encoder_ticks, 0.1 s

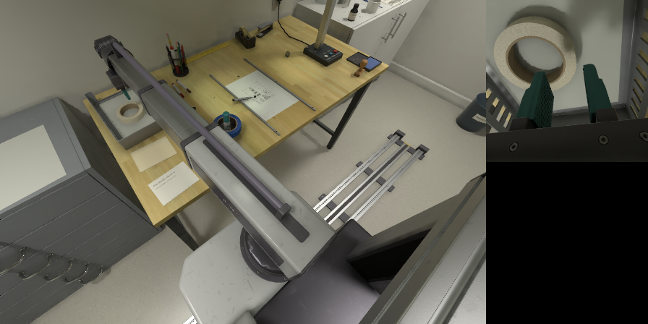R joints -3 200 200 0 -90 2, 850 39 94, 0 0 -100, 1 -100 0, 35. Torso joints 557. Base. Camera 10 127 674, 42 -34 -84, -62 -78 0
2016,200,200,2049,1024,2075,35,557,0,0,2048

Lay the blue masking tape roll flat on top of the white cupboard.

2016,200,200,2049,1024,2075,35,585,0,0,2048
